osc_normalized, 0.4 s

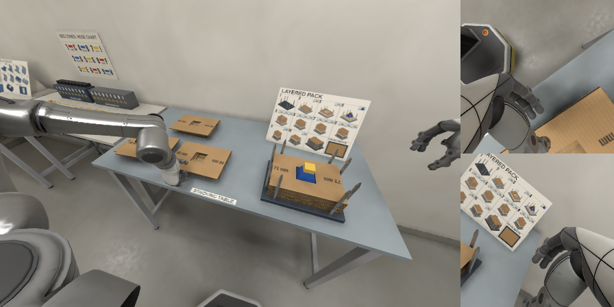R 580 -433 264, 8 1 -100, 99 -8 8, 56, tips 13 15 134, 26 87 135, 7 87 135, -11 43 71. L 503 311 90, 82 -6 -57, 57 -4 82, 37, tips 14 -24 134, 25 -77 135, 7 -78 135, -11 -43 71. Base. Head 14 41. Camera 135 20 554, 73 19 -66, 25 -97 0

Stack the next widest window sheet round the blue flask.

[0.002, -0.001, -0.002, 0.000, 0.000, 0.000, -0.08, 0.000, 0.000, 0.000, 0.000, 0.000, 0.000, 0.000, 0.000, 0.000, 0.000, 0.000, 0.000, 0.116, -0.028, -0.205, -0.003, 0.013, 0.013, 0.57, 0.011, -0.049, 0.000, 0.000, 0.054, 0.003, 0.000, 0.050, 0.000, 0.000, 0.000, 0.000, 0.000, 0.000, 0.000, 0.000, 0.000]
